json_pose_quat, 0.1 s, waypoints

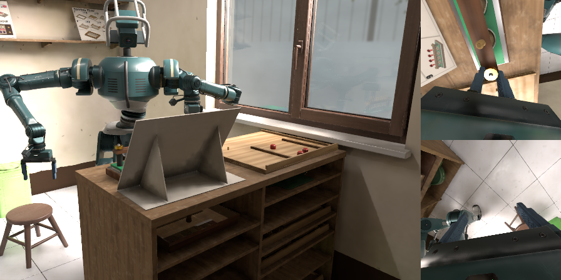R 281 -380 683, 0 0 -100, 0 -100 0, 110. L 395 285 904, 0 0 -100, -99 -11 0, 27. Base. Camera 1866 144 1244, -96 14 -25, 15 99 2
{"right": {"position": [0.281, -0.380, 0.683], "rotation": [0.000, -1.000, 0.000, 0.000], "gripper": 0.110}, "left": {"position": [0.395, 0.285, 0.904], "rotation": [0.001, -0.744, 0.669, 0.001], "gripper": 0.027}, "base": [0.000, 0.000, 0.000]}

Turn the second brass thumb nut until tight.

{"right": {"position": [0.281, -0.381, 0.684]}, "left": {"position": [0.396, 0.285, 0.904], "rotation": [0.001, -0.683, 0.730, 0.001], "gripper": 0.024}, "base": [0.000, 0.000, 0.001]}
